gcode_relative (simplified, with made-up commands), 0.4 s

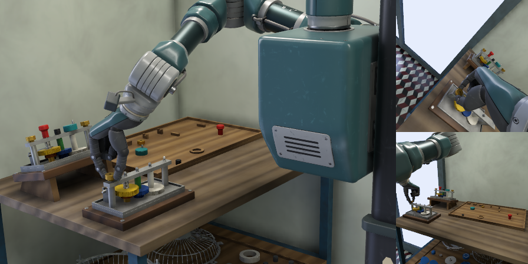R 445 138 98, 0 0 -100, 99 14 0, 7, tips 15 31 124, 16 62 126, 7 44 72, -9 40 65, -21 41 57. Camera -471 956 518, 62 -74 -27, -77 -64 -3

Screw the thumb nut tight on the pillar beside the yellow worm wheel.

G91 G1 X0.1 Y0.1 Z-0.3 A0.0 B0.0 C0.0 S14.5
M100 (thumb) -4.9 -13.8 2.8
M100 (index) 0.6 13.7 2.8
